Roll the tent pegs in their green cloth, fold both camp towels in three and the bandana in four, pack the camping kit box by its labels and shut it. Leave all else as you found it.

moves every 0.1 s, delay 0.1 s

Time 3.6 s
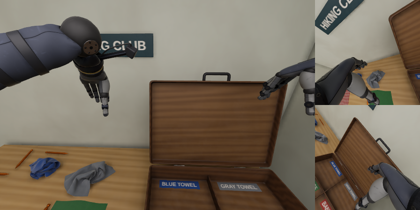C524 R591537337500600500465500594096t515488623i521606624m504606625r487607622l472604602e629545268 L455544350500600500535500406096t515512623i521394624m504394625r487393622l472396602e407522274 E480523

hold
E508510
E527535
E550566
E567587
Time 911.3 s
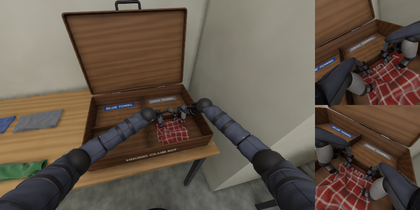C545 R529656372474595483465506593028t515526624i524568626m506568625r490540566l479539559e590608287 L504656366531595496508493401028t515475624i524432626m506431625r490460566l479461559e428612291 E500545

R503484492509500502500e519501486 L501483492509500502500
R503486490508500502500 L502486490508500502500
R501493494
L500499499501500500500
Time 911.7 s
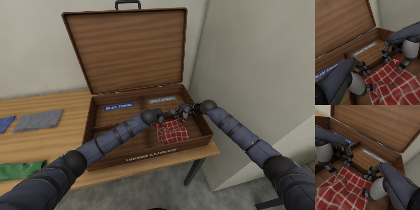C545 R530650370471596494465495593028t515526624i524568626m506568625r490540566l479539559e596608283 L505650364529595507508505400028t515475624i524432626m506431625r490460566l479461559e426613290 E500545

L500501501
hold
hold
hold
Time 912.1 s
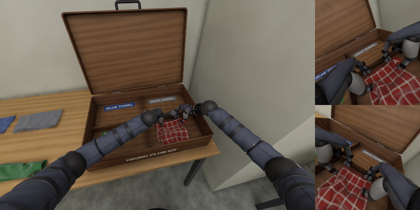C545 R530650370471595494465495593028t515526624i524568626m506568625r490540566l479539559e596608282 L505650364529595507508505400028t515475624i524432626m506431625r490460566l479461559e426613289 E500545

R500499499
L500500500
hold
hold
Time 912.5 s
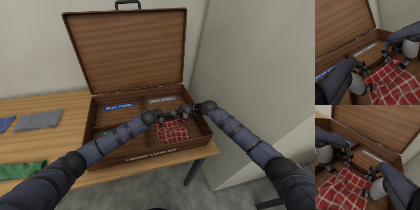C545 R529650369471595494465495593028t515526624i524568626m506568625r490540566l479539559e596608282 L505650364529595507508505400028t515475624i524432626m506431625r490460566l479461559e426613290 E500545

R502502496498500500500t500503500i500495500m500496500 L502502496498500500500t500496500i500505500m500504500
R504505492497500499500t500510500i500494500m500495500 L504504492496500500500t500490500m500511500
R505506491496500499500i500494500m500495500 L505506491496500499500t500495500i500506500m500507500
R505506491495500499500t500503500i500494500m500495500 L505506491496500499500t500496500i500506500m500505500
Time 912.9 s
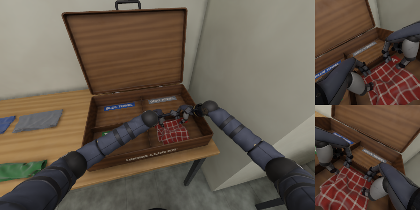C545 R531651367472595491465498594018t515531624i524563626m506564625r490540566l479539559e597608282 L506651362529596504508502400016t515469624i524436626m506438625r490460566l479461559e427614289 E500545

R505506491495500499500i500498500m500499500 L504506491495500499500i500502500m500501500
R504506491496500499500t501503499i499497499m500497499 L504506491495500499500t501493498i500503499m500503499r500500499l500500499
R505509492496500499500t500502501i500498500m500497500 L505509492496500499500t500499500m500501500r501500500l500500501
R505512493495500499500t500502499i500497499m500498499 L505512493496500499500t500495499i500504499m500503499r500500499l500501500
